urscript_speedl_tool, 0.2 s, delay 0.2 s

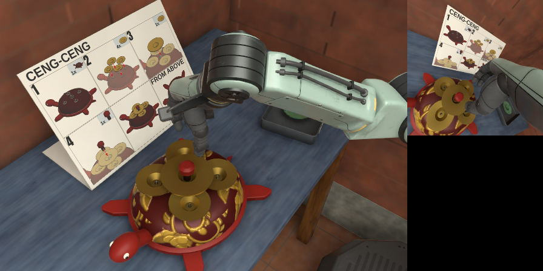R -23 526 520, 0 100 0, -39 1 92, 56, tips 19 18 148, 30 94 150, 8 94 150, -14 48 80. Camera 741, 0 71 70, 100 0 0

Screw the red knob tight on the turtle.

speedl(in_tool([-0.016, -0.014, -0.074, -0.02, 0.01, -1.11]), a=5)
rq_move(124)
set_thumb([0.000, 0.000, 0.000])
set_index([0.000, 0.000, 0.000])
set_middle([0.000, 0.000, 0.000])
set_ring([0.000, 0.000, 0.000])
